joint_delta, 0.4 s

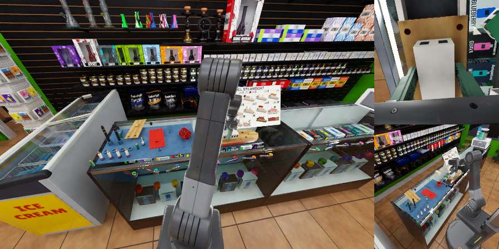R joints 16 35 79 0 66 61, 540 -201 64, 0 0 -100, 97 22 0, 56. Torso joints 480. Head 4 36. Camera -81 5 579, 81 6 -59, 7 -100 0

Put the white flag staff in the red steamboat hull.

R491474486500539508500 E501500
